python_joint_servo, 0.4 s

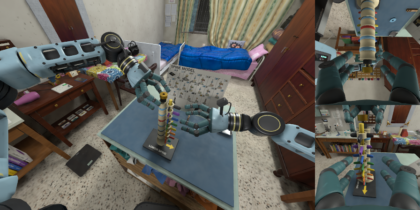R joints 60 79 -66 133 135 -27 34, 412 -75 269, 26 92 -28, 96 -27 0, 63, tips 19 -40 131, 19 40 131, -19 40 131, -19 -40 131. L joints 120 42 -108 94 -22 70 20, 432 34 343, -27 -72 -64, 94 -35 0, 65, tips 18 41 131, 19 -41 131, -19 -41 131, -19 41 131. Torso joints 706. Base. Camera 136 9 582, 73 8 -68, 11 -99 0
right.servo_j([1.046, 1.383, -1.146, 2.313, 2.357, -0.467, 0.590])
right.gripper.move(0.063)
right.move_thumb(0.019, -0.040, 0.131)
right.move_index(0.019, 0.040, 0.131)
right.move_middle(-0.019, 0.040, 0.131)
right.move_ring(-0.019, -0.040, 0.131)
left.servo_j([2.087, 0.740, -1.879, 1.633, -0.392, 1.227, 0.347])
left.gripper.move(0.065)
left.move_thumb(0.018, 0.041, 0.131)
left.move_index(0.019, -0.041, 0.131)
left.move_middle(-0.019, -0.041, 0.131)
left.move_ring(-0.019, 0.041, 0.131)
torso.move(0.706)
base.move(0.000, 0.000, 0.000)

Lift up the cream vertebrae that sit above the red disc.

right.servo_j([1.046, 1.384, -1.145, 2.313, 2.360, -0.468, 0.588])
right.gripper.move(0.064)
right.move_index(0.019, 0.041, 0.131)
right.move_middle(-0.019, 0.041, 0.131)
right.move_ring(-0.019, -0.041, 0.131)
left.servo_j([1.657, 0.857, -1.767, 1.633, -0.102, 1.149, -0.070])
left.move_thumb(0.018, 0.041, 0.132)
left.move_middle(-0.019, -0.040, 0.131)
